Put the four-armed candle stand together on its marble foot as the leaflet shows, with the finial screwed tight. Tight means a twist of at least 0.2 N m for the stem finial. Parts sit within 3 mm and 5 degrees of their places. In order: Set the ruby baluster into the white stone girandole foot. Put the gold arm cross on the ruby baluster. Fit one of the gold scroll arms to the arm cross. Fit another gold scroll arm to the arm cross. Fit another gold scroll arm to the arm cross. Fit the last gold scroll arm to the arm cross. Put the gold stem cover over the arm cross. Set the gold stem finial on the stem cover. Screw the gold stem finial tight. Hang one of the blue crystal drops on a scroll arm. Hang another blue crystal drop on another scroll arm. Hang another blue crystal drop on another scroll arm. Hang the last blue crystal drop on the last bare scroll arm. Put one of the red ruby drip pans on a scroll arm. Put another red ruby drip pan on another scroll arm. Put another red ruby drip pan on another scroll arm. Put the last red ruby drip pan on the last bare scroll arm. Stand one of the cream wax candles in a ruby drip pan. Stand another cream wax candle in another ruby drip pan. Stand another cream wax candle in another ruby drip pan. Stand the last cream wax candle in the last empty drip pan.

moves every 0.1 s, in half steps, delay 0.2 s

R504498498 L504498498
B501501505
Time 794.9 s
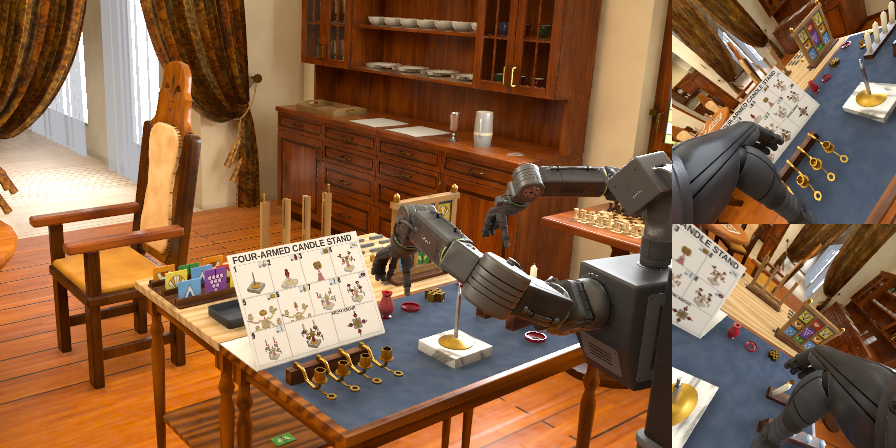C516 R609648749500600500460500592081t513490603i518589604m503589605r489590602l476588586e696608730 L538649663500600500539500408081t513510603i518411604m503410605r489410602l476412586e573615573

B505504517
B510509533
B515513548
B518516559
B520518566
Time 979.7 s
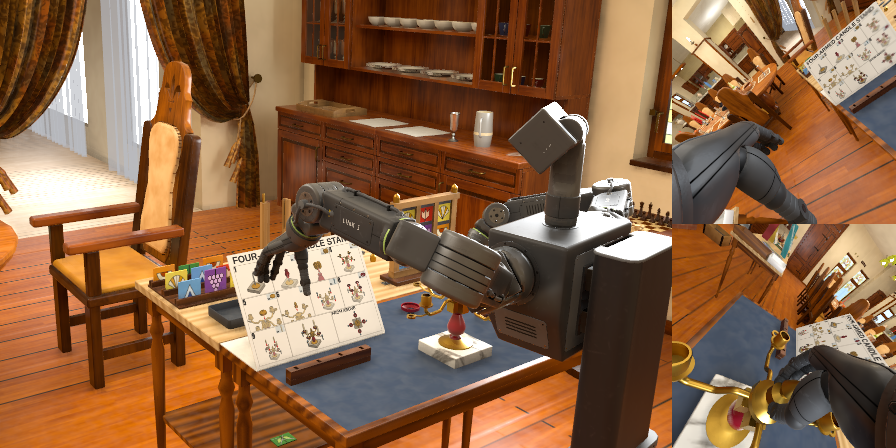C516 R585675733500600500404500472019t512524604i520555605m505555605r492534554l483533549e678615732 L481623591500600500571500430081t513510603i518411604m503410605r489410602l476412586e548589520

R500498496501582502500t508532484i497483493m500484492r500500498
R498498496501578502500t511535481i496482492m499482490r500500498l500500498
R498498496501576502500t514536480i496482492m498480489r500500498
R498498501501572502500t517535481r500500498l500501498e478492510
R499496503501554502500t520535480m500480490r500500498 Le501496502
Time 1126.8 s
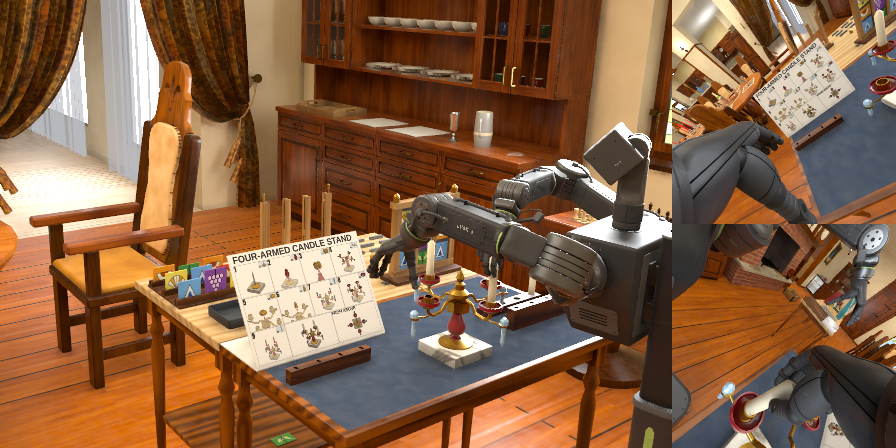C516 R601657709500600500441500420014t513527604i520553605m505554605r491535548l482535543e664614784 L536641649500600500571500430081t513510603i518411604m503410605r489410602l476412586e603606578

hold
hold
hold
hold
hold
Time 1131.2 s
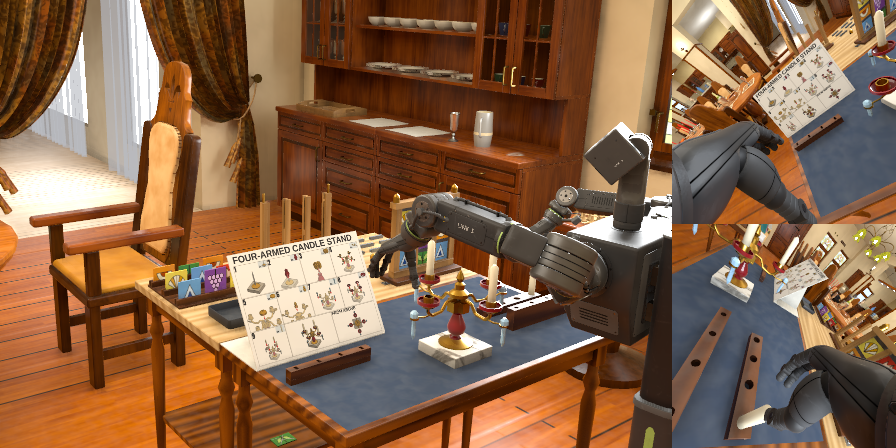C516 R659686828500600499401500483034t513516605i520562605m505563605r492533555l482533550e738638788 L536641649500600500571500430081t513510603i518411604m503410605r489410602l476412586e603606579

hold
R500500500
hold
R499508498
R499522498
R497536499
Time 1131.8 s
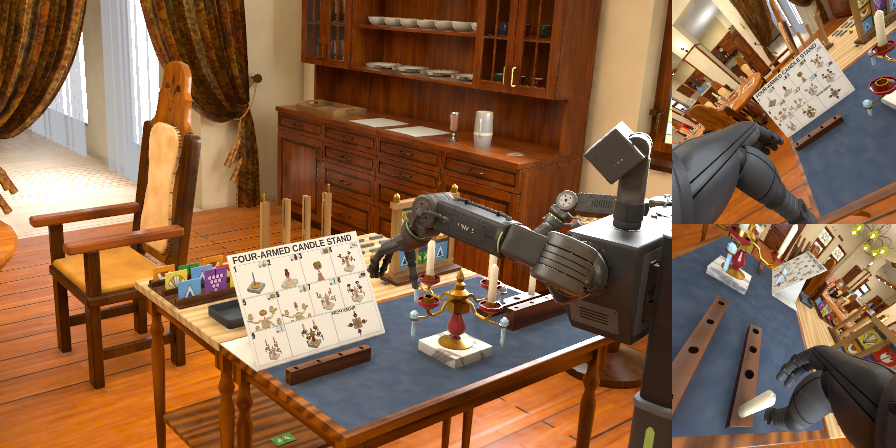C516 R660689830500600500401500485034t513516605i520562605m505563605r492533555l482533550e737638788 L536641649500600500571500430081t513510603i518411604m503410605r489410602l476412586e603606578

R497544499
R499544498
R501540497
R501530497
hold
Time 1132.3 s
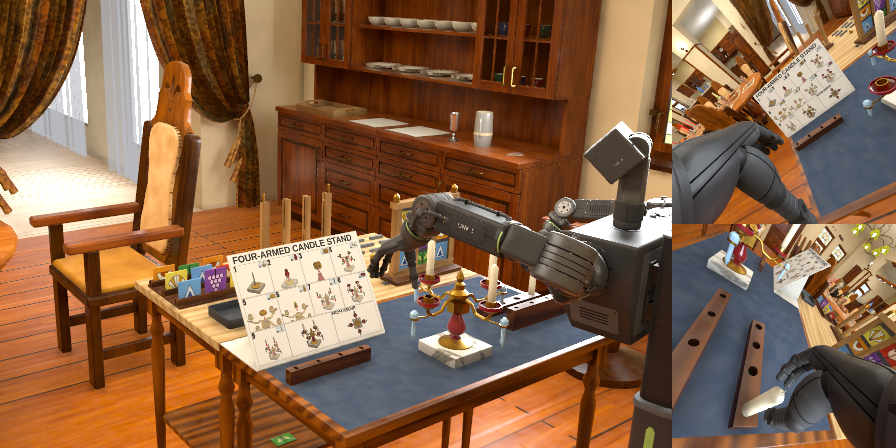C516 R659696830500600500401500485034t513516605i520562605m505563605r492533555l482533550e736639788 L536641649500600500571500430081t513510603i518411604m503410605r489410602l476412586e603606578

hold
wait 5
R499498498
hold
hold
hold
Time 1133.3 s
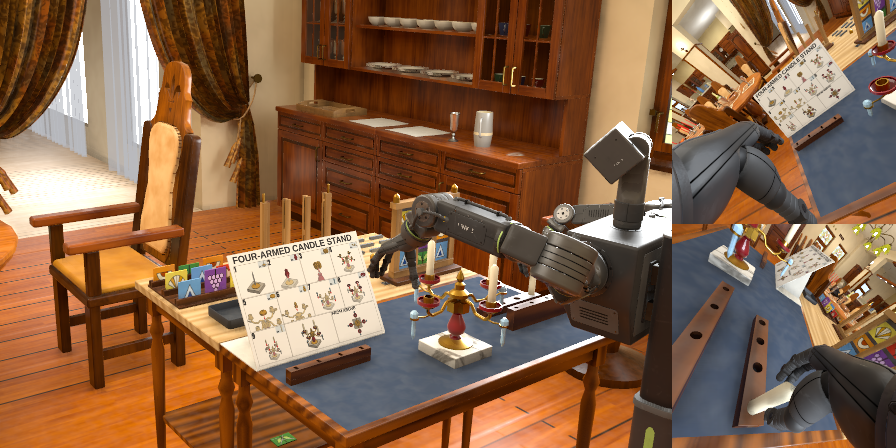C516 R659700830500600500401500485034t513516605i520562605m505563605r492533555l482533550e736640789 L536641649500600500571500430081t513510603i518411604m503410605r489410602l476412586e603606578

Rt500503500i500498500m500498500
Rt500509500i500492500m500492500
Rt500512500i500488500m500488500
Rt500511500i499489500m500488500
Rt500504499i499498500m500498500
Rt501508497i499498499m500499498r500500498l500500498
Ri499499499
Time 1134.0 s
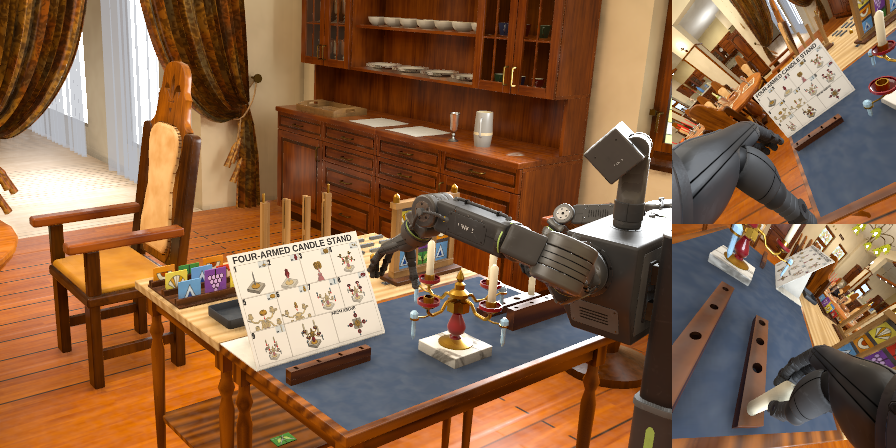C516 R659700830500600500401500485015t513525605i520552606m505553606r492533555l482533550e736640789 L536641649500600500571500430081t513510603i518411604m503410605r489410602l476412586e603606578

R502498499t500509498i499495499m500495499r500500497
R502492499i499494499m500494499l501500498
R504484498t500505499i500495499m500495499r500500498
R502474499r500501498l500500498
R502466499i500497499l500501499
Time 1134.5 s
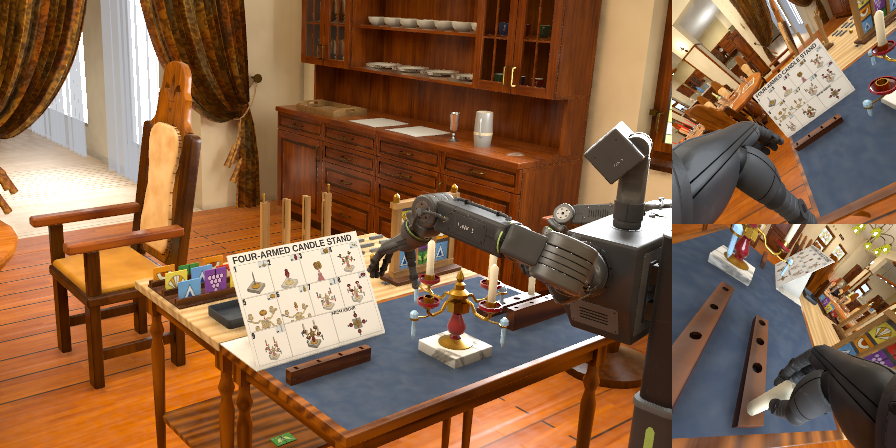C516 R659700830500600500401500485014t513527604i520553606m506553605r492533552l482533547e736640789 L536641649500600500571500430081t513510603i518411604m503410605r489410602l476412586e603606578

R501456497t500507498
R499446494
R492428486
R480414474
R463404455
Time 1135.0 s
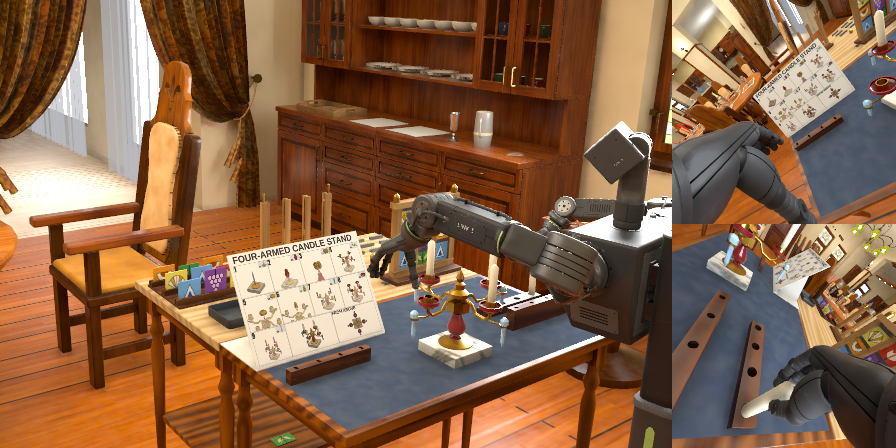C516 R659693830500600500401500485014t512526605i520552605m506553605r492534551l482534546e737639788 L536641649500600500571500430081t513510603i518411604m503410605r489410602l476412586e603606578

R448400436t501507498r500501499
R432404421t501508498i499497499l500500499e484474507 Le501500502
R424410411t501509498i499496499
R421418406r500500499
R420424402m499496498r500500499l500501499
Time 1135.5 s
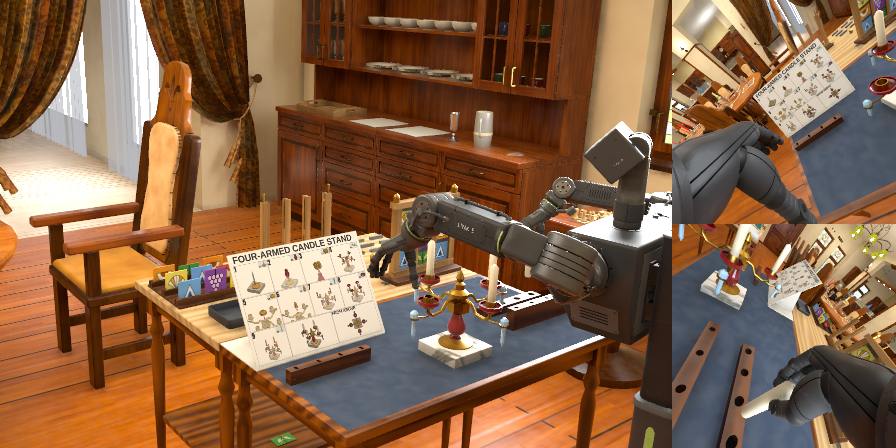C516 R651674821500600500401500485014t513526604i520552605m506553605r492535550l482534546e736635788 L536641649500600500571500430081t513510603i518411604m503410605r489410602l476412586e603606579

R418430398
R417434397
R414438394e432462519
R414440394
R413442392
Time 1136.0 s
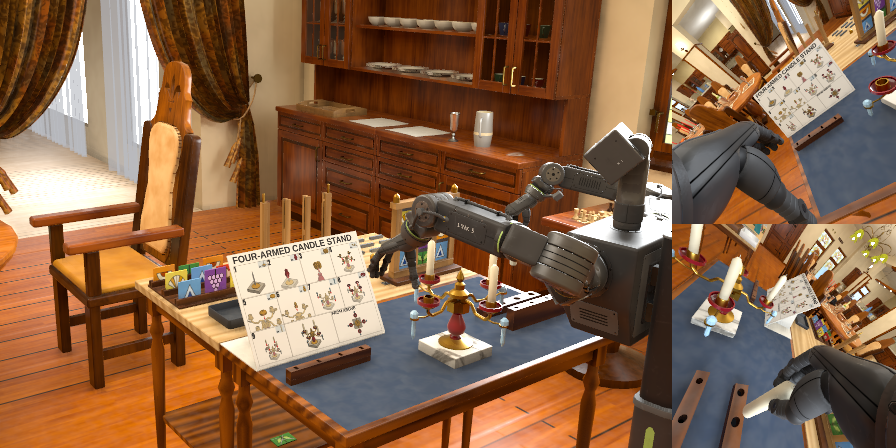C516 R634659801501600500401501485013t513526605i520552606m505553605r492535549l482535544e727630792 L536641649500600500571500430081t513510603i518411604m503410605r489410602l476412586e603606579

R412444390
R412446390
R410448391e394448497
R410452391e390446489
R408458390e389446481
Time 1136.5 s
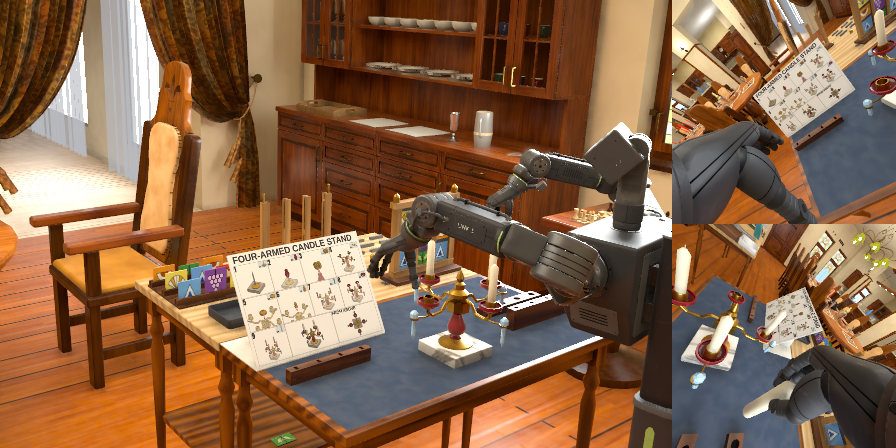C516 R616647780501600500401501485013t513527605i520552606m505553605r492535549l482535544e710621795 L536641649500600500571500430081t513510603i518411604m503410605r489410602l476412586e603606579

R410462389e388450473
R411464388e385452463
R412470384e386454454
R411474382
R409482383
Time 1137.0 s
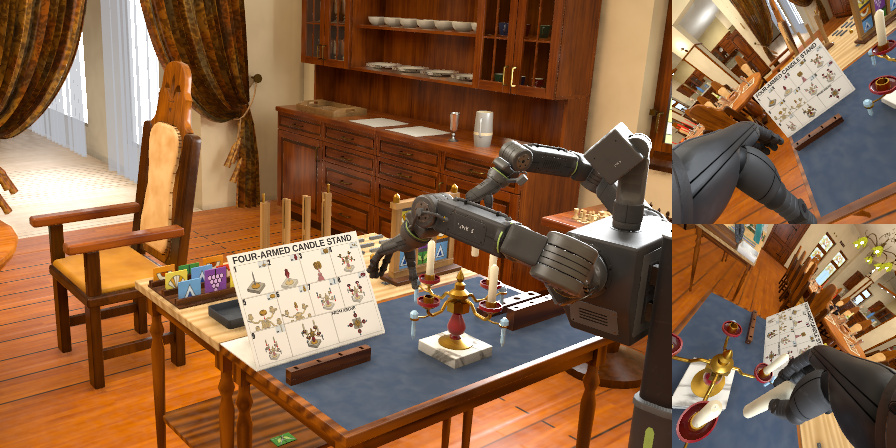C516 R597639757501600500401501485013t513527605i520552606m505553605r492535549l482535544e686610791 L536641649500600500571500430081t513510603i518411604m503410605r489410602l476412586e603605579

R409488387
R408500390e392480423
R409514392
R416536397
R427554408
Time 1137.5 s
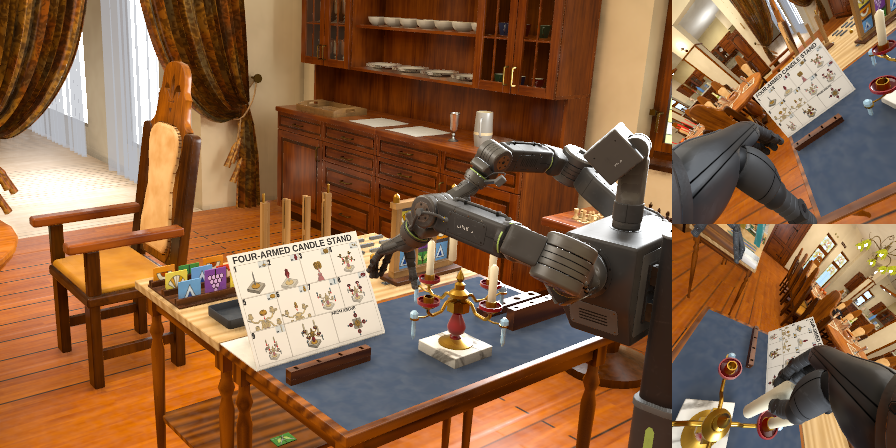C516 R577635734501600500401501485013t513527605i520552606m505553605r492535549l482535544e663603778 L536641649500600500571500430081t513510603i518411604m503410605r489410602l476412586e604605579

R445570430
R465574454
R483556477t499508498r500501499
hold
Re499500498
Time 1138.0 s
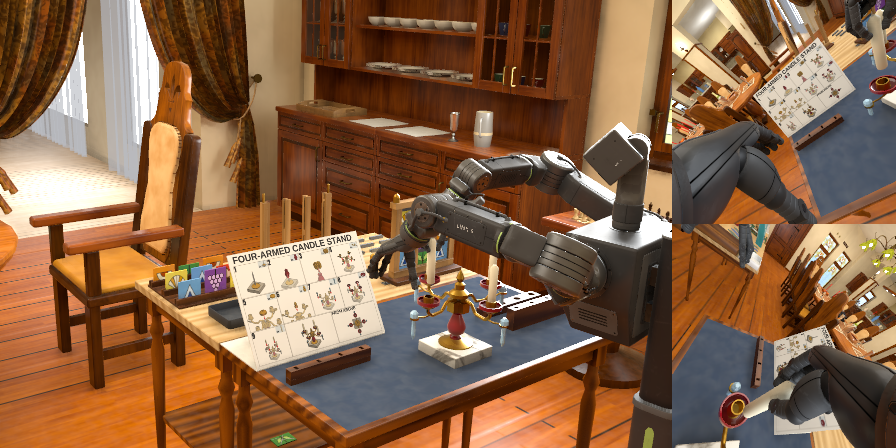C516 R563646716501600500401501485013t513527605i520552606m505553605r492535549l482535544e647606765 L536641649500600500571500430081t513510603i518411604m503410605r489410602l476412586e604605579

hold
hold
R503500501
hold
R505500498
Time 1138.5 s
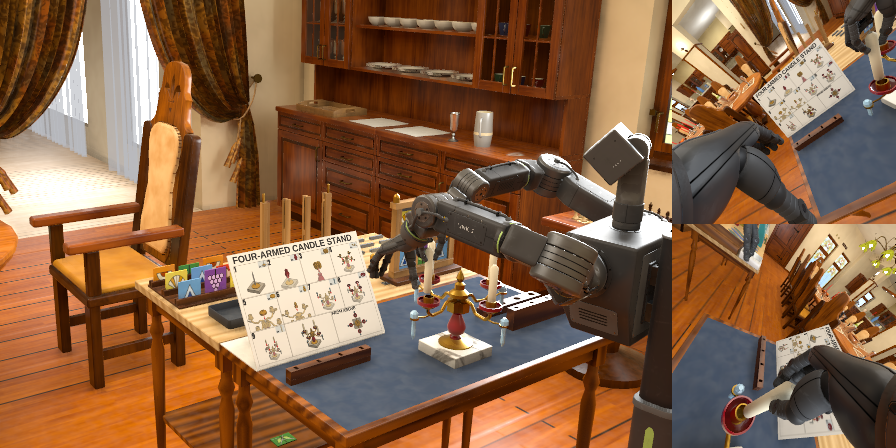C516 R562650715500600500401500485013t512526605i520552605m505553605r492536548l482535544e646607765 L536641649500600500571500430081t513510603i518411604m503410605r489410602l476412586e604605579

R509500490
R510502487
R508504488
R506506493t501508498m500496499
hold
hold
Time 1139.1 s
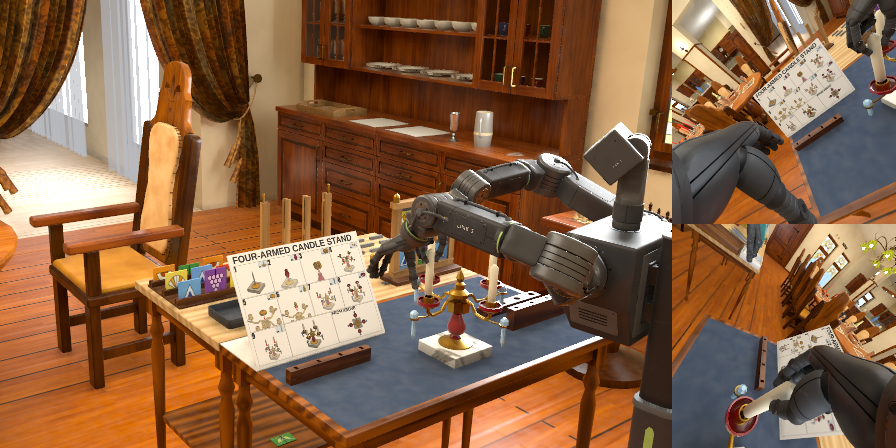C516 R563651714500600500401500485013t511526605i520552605m505553605r492536548l482535544e645607764 L536641649500600500571500430081t513510603i518411604m503410605r489410602l476412586e604605579

hold
R504498500
hold
hold
R503498503
R504500505
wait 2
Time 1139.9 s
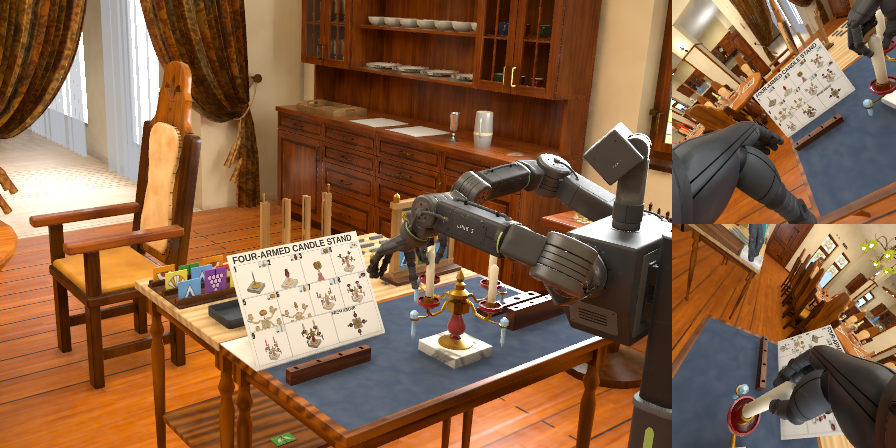C516 R563652714500600500401500485013t512526605i520552605m505553605r492536548l482535544e645607764 L536641649500600500571500430081t513510603i518411604m503410605r489410602l476412586e604605579

R503498501
hold
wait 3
R504498500t502508498
hold
hold
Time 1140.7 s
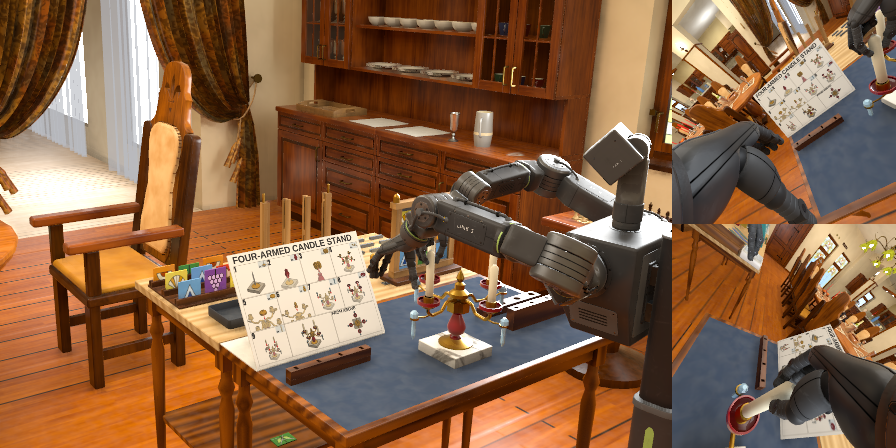C516 R563652714500600500401500485013t512526605i520552605m505553605r492536548l482535544e646608765 L536641649500600500571500430081t513510603i518411604m503410605r489410602l476412586e604605579

R504500500
R504504500
R504508500
R504512500
R504510500
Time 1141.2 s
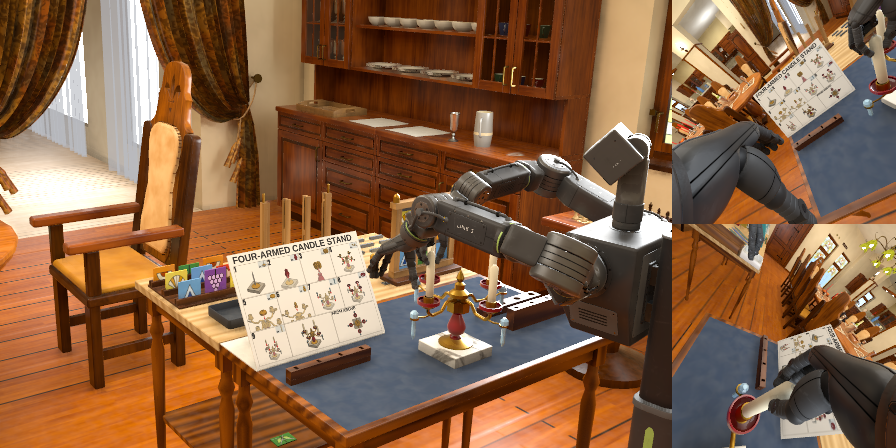C516 R563652714500600500401500485013t513526605i520552605m505553605r492536548l482535544e646608765 L536641649500600500571500430081t513510603i518411604m503410605r489410602l476412586e604605579

hold
hold
hold
hold
hold
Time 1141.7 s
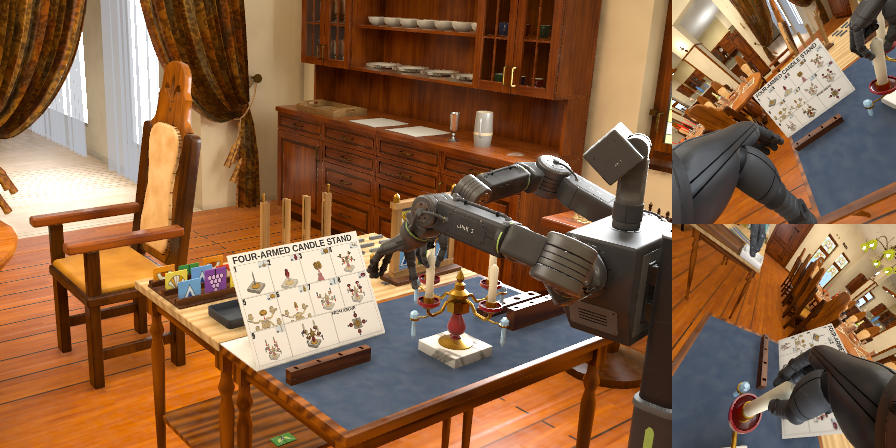C516 R563654714500600500401500485013t513526605i520552605m505553605r492536548l482535544e646609765 L536641649500600500571500430081t513510603i518411604m503410605r489410602l476412586e604605579

hold
R502508499
R502516499
R502522499t500508498
R500522500
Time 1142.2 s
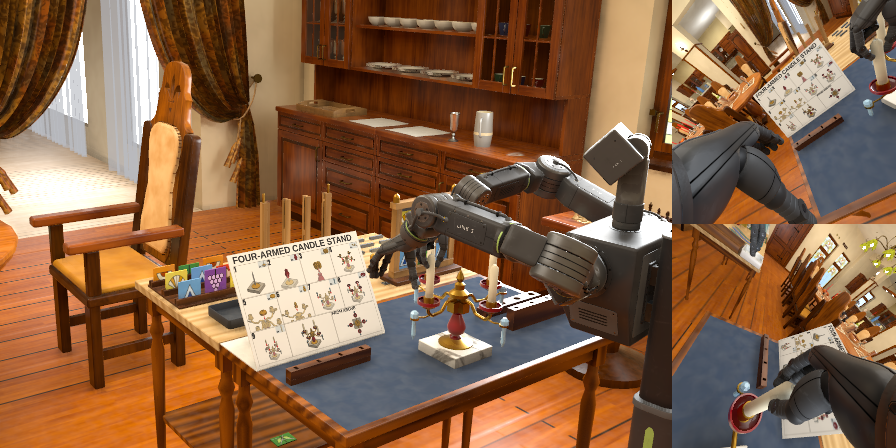C516 R563654714500600500401500485013t513526605i520552605m505553605r492536548l482535544e646609765 L536641649500600500571500430081t513510603i518411604m503410605r489410602l476412586e604605579

R502516499
hold
hold
R503500501
hold
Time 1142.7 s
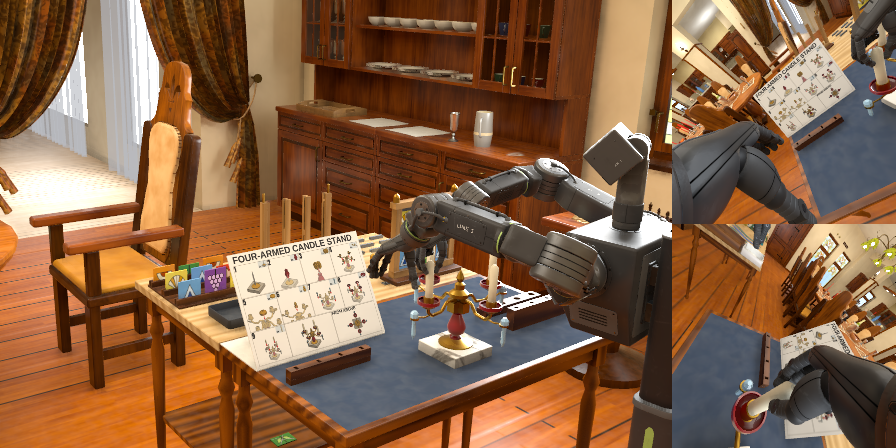C516 R563658714500600500401500485013t512526605i520552605m505553605r492536548l482535544e645611765 L536641649500600500571500430081t513510603i518411604m503410605r489410602l476412586e604605579

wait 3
Rt500507498
Rt500503500i500499500m500499500
Rt500499500i500501500m500501500
R504496500t500499500i500501500
R504488500t500498500i500502500m500502500
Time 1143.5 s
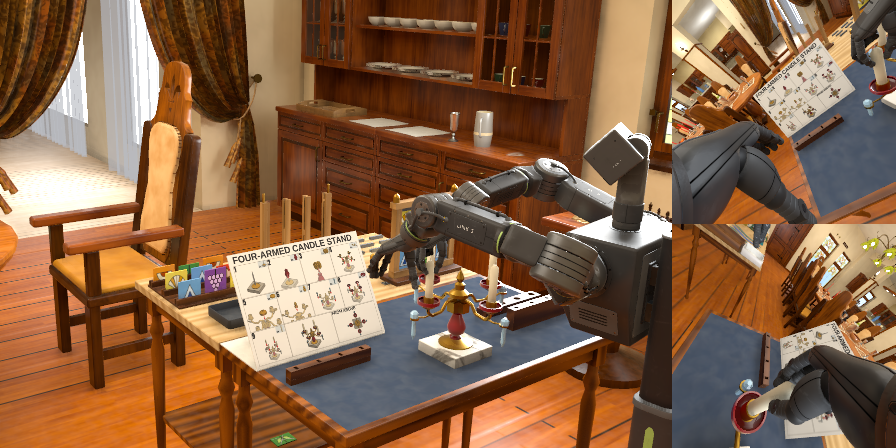C516 R563658714500600500401500485015t512525605i520552606m505553606r492536548l482535544e645611765 L536641649500600500571500430081t513510603i518411604m503410605r489410602l476412586e604605579

R504474500t500498500i500503500m500503500
R504454500t500495500i500505500m500505500r500500501l500500501
R503438501t500492500i500509500m500508500l500500502e506470489
R500424509i500507500m500506500r500498503l500498504
R495416518r500499503l500499503
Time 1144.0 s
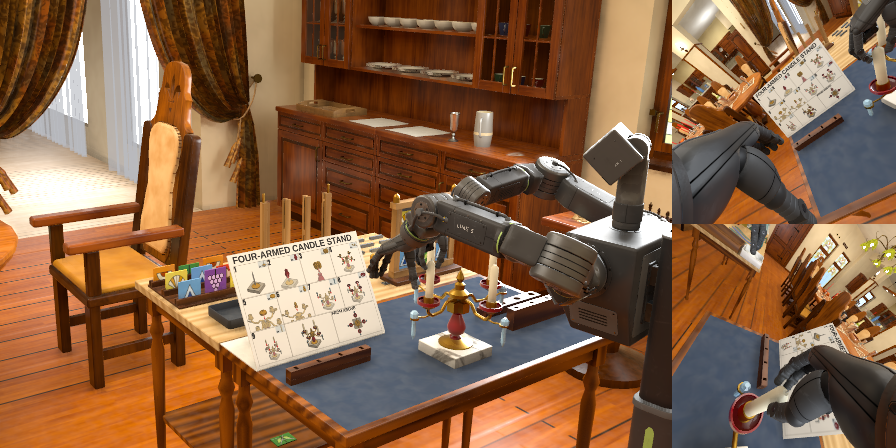C516 R563654714500600500401500485023t512522605i520557606m505558606r492536549l482535544e645610765 L536641649500600500571500430081t513510603i518411604m503410605r489410602l476412586e604605579

R485408535
R476408550r500500502l500500501
R471422559l500500501
R472444556m501500500r500500502
R483466540l501500501
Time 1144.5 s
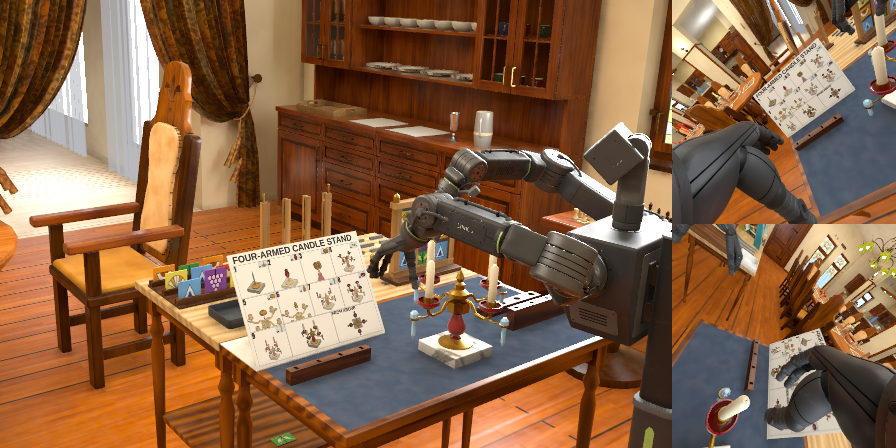C516 R560637720500600500401500485034t512516605i520563606m505563606r492535552l481534548e646604763 L536641649500600500571500430081t513510603i518411604m503410605r489410602l476412586e604605579

R493484523501502502500r500499503l501499502
Rr500500501
Rr500499501
hold
hold
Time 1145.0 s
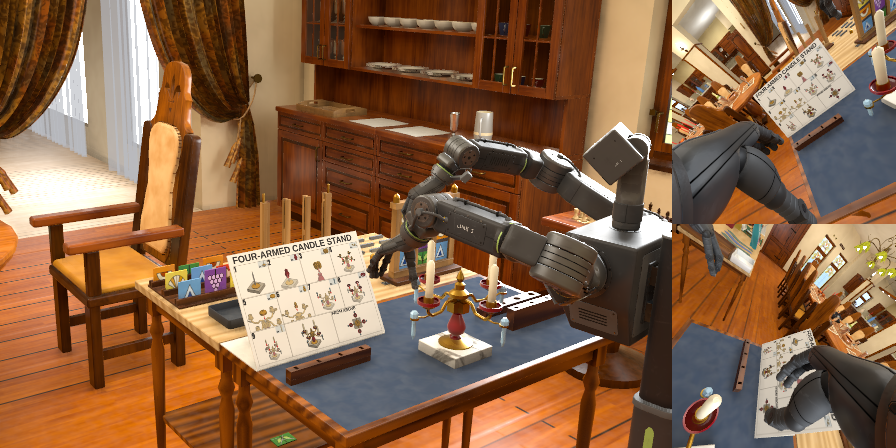C516 R556631726500600500401500486034t512516605i520563606m506563606r492534555l482533550e646604762 L536641649500600500571500430081t513510603i518411604m503410605r489410602l476412586e604605579

hold
Li501500500r500507501l500501501
Lm501500500r500532497l501517506
Li502500500m502500500r501553476l505544499
Lr502547460l506553476
Lr501523459l504535460
Ll502513468
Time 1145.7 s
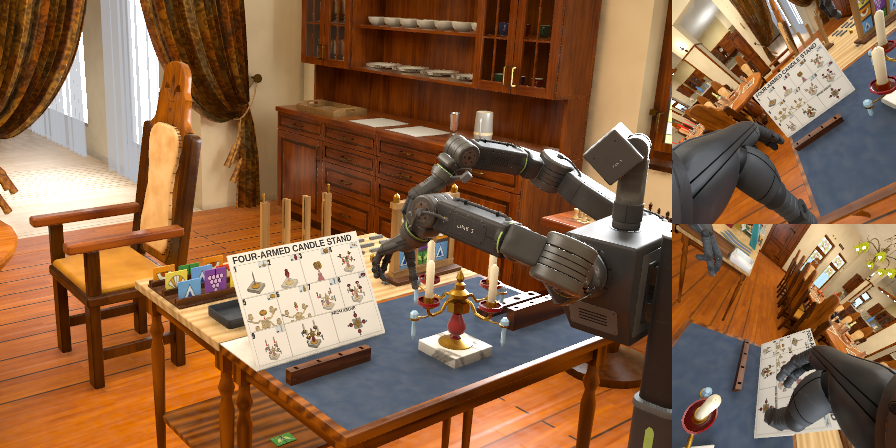C516 R556631726500600500401500486034t512516605i520563606m506563606r492534555l482533550e646604762 L536641649500600500571500430081t513510603i520411604m505410605r491462581l481455585e604605579

Lr500500493l500500485
Lr501500498l501500498
L507506512502500499500t500495501i500508501m500506500r500500498l500499497
L513520536503502497500t500489501i500514501m500511500
L520536565507504495500t500489501i500514501m500512500r500500498
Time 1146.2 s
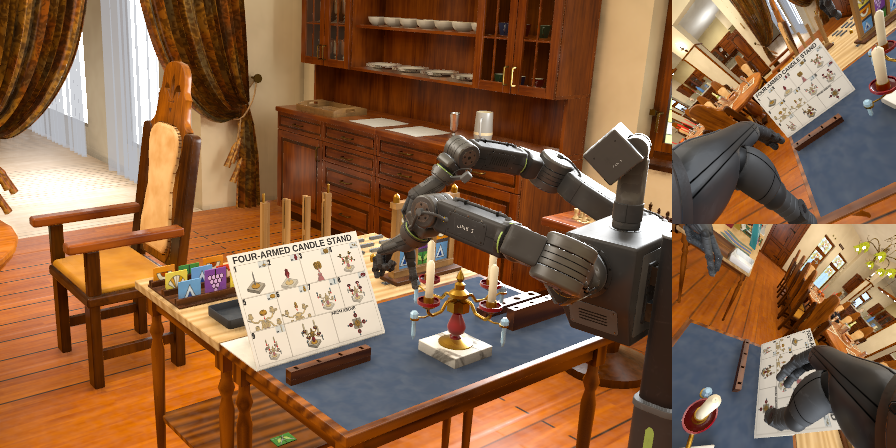C516 R556631726500600500401500486034t512516605i520563606m506563606r492534555l482533550e646604762 L536641649500600500571500430081t513511603i520411604m505411605r492467558l482468553e604605579

L527552591508506492500t500487500i500511500m500512500
L531560606509508492500t500488500i500511500m500512500
L537566613510508489500t500488500i500510500m500512500
L538568617510508489500t500494500i500502500m500502500
L538570617513506490500t501481497i499508499m500508498r500500498l500500498
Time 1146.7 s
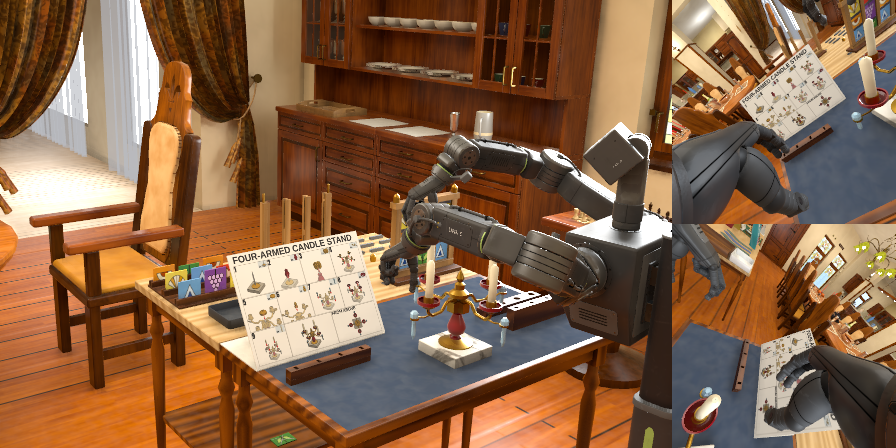C516 R556631726500600500401500486034t512516605i520563606m506563606r492534555l482533550e646604762 L540650664505600504569499427049t513492605i520432606m505429605r492466555l482467550e596606582

L535568609513506490500t500498500i500502500m500503500r500499500l501500500
L530562598511506491500t500491499i500507499m500507499
L527556586509506492500t499506501i501498500m500500501r500500501l500500501e408652549
L525556581509504492500e416724563
L526564589511504491500e432734584
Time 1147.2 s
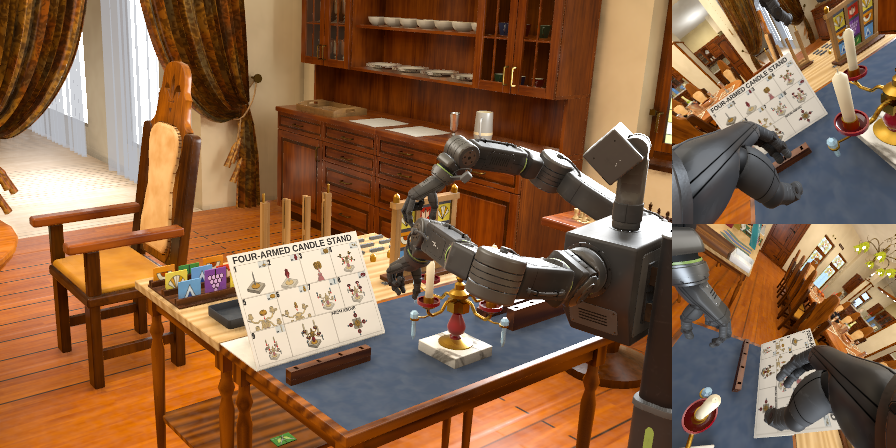C516 R556631726500600500401500486034t512516605i520563606m506563606r492534555l482533550e646604762 L547664686513599510565499424029t513480604i520440605m505438605r492466555l483467550e577616590

L529570592509504492500t500502500e452688593
L531570585508506492500
L526556563
L517534534504502498500
hold
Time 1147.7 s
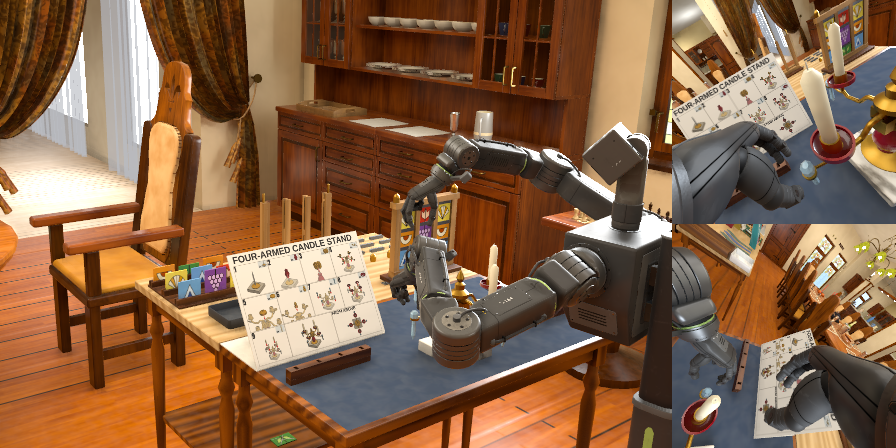C516 R556631726500600500401500486034t512516605i520563606m506563606r492534555l482533550e646604762 L552677704520597515562499422036t512485604i520436605m505436605r492466555l482467550e564654605

hold
L503500501
hold
hold
L503510501
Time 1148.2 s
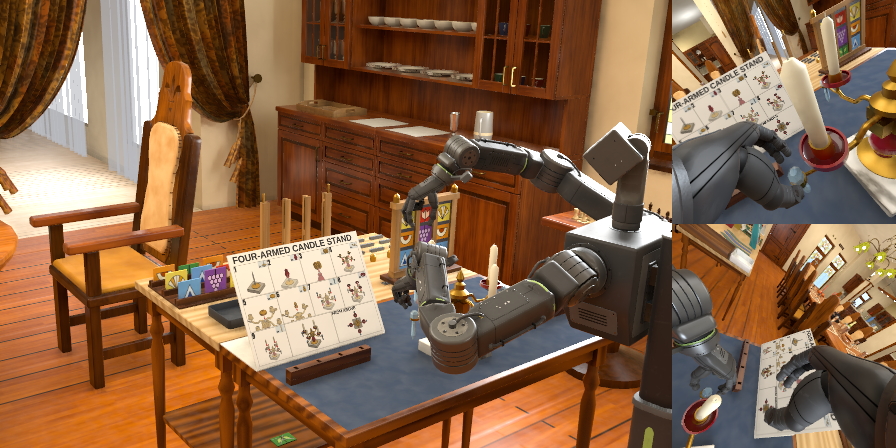C516 R556631726500600500401500486034t512516605i520563606m506563606r492534555l482533550e646604762 L553681706520597516562500421036t512485604i520436605m505436605r492466555l482467550e563659608

L503524501
L501536502
L502538504
L498530510
L494516516
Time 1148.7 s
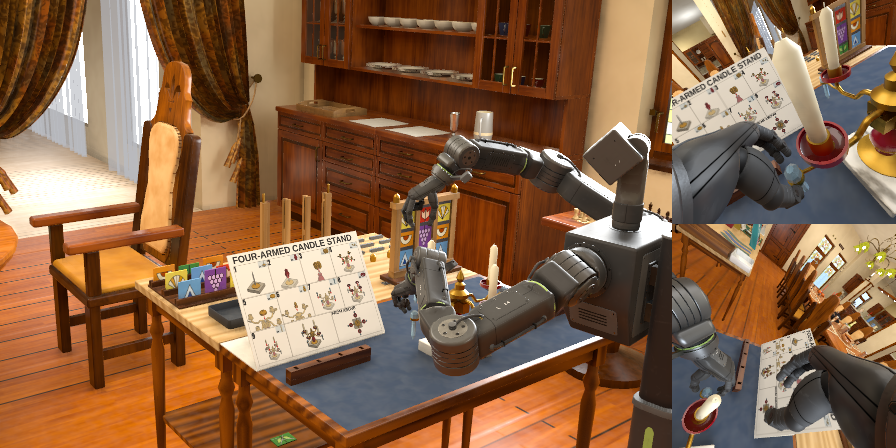C516 R556631726500600500401500486034t512516605i520563606m506563606r492534555l482533550e646604762 L553684707520597516562500421036t512485604i520436605m505436605r492466555l482467550e564660608

L490506517
L490500517
hold
hold
L502498499t501499500
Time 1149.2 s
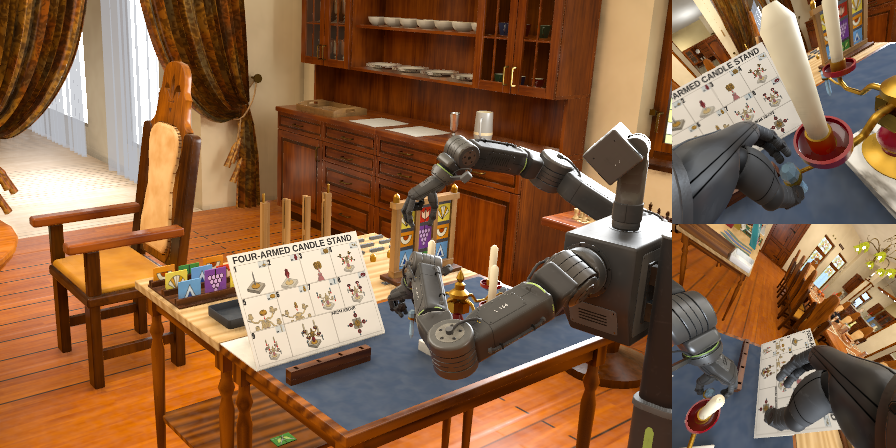C516 R556631726500600500401500486034t512516605i520563606m506563606r492534555l482533550e646604762 L551688710521597516562500421037t512486604i520436605m505436605r492466555l482467550e564663611

L507496495t501498500
L508488492
L506476493
L505462496
L504454498e490480502
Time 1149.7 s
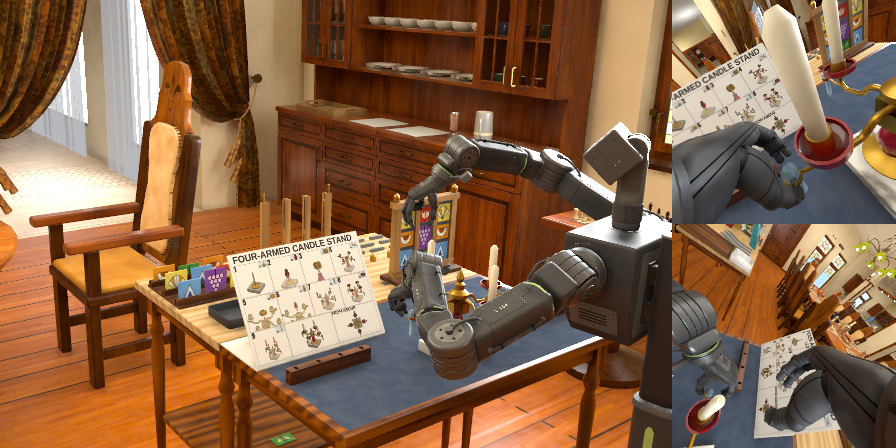C516 R556631726500600500401500486034t512516605i520563606m506563606r492534555l482533550e646604762 L551687709520597516562500421036t513485604i520436605m505436605r492466555l482467550e564663611

L504462498
hold
Lt500501500
hold
hold
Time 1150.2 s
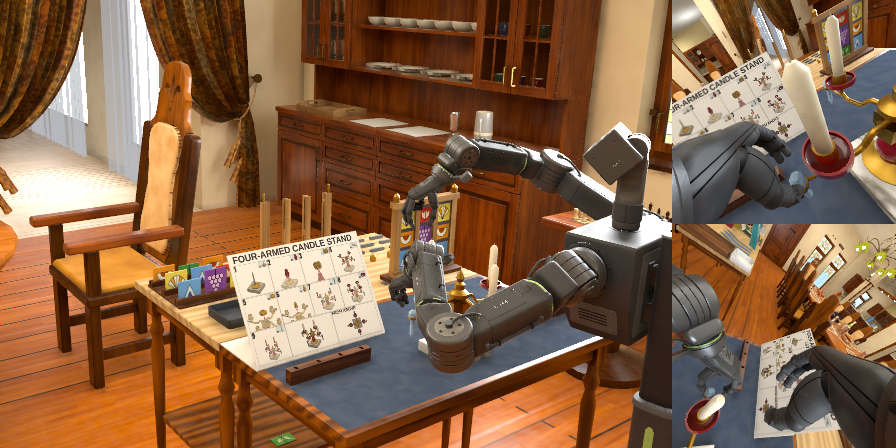C516 R556631726500600500401500486034t512516605i520563606m506563606r492534555l482533550e646604762 L551680709520597516562500421035t513485604i520436605m505436605r492466555l482467550e562660611

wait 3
L504498500
hold
hold
L505510498
L507524495
L507536495
L504538498502500499500
L500528504
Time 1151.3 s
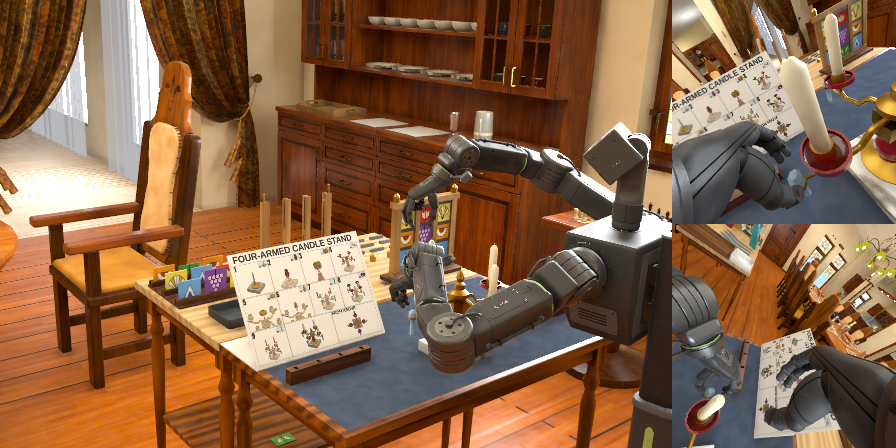C516 R556631726500600500401500486034t512516605i520563606m506563606r492534555l482533550e646604762 L552682709520597516562500421036t513485604i520436605m505436605r492466555l482467550e563660611

L496516511
L495506513
L494500511
hold
L501500502t500499500
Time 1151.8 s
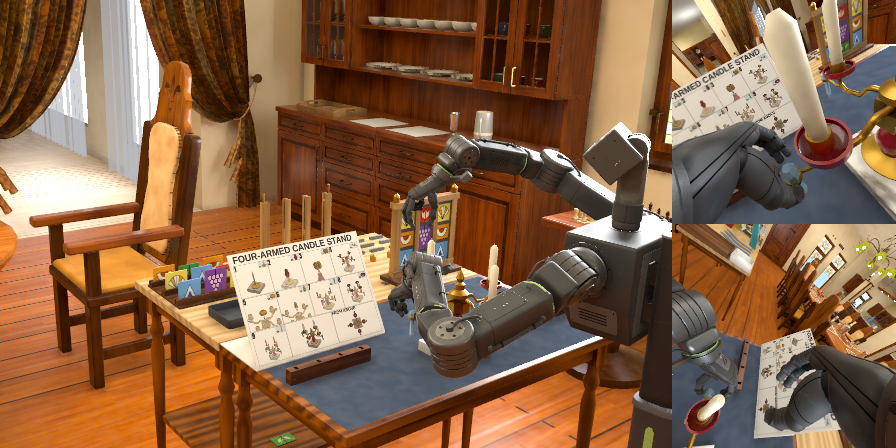C516 R556631726500600500401500486034t512516605i520563606m506563606r492534555l482533550e646604762 L551687710521596517562500421036t513486604i520436605m505436605r492466555l482467550e563662611

L505500498t500498500
L510498493
L509488492t500498500
L508476494t500498500
L507460495t500499500
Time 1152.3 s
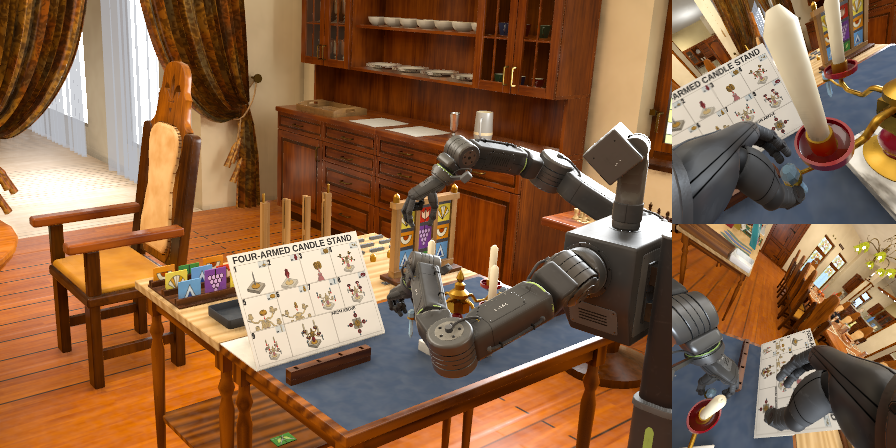C516 R556631726500600500401500486034t512516605i520563606m506563606r492534555l482533550e646604762 L551687710521596517562500421037t513486604i520436605m505436605r492466555l482467550e563662611

L505452498e490480507
L504462500t500501500e490482507
L503478501
hold
hold
